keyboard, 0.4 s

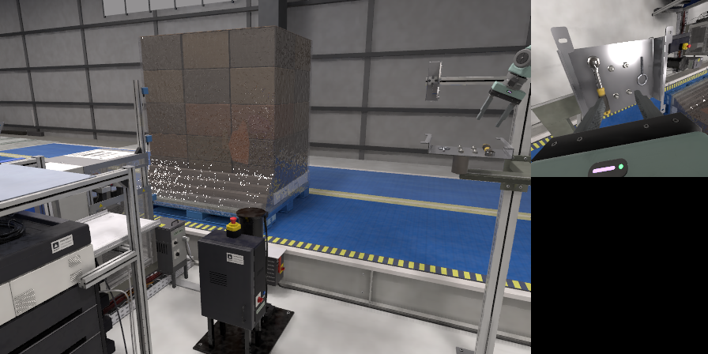R 913 126 1457, -26 91 31, -87 -37 34, 64. Base. Camera 1661, 0 24 97, 100 0 0

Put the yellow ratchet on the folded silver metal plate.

esc
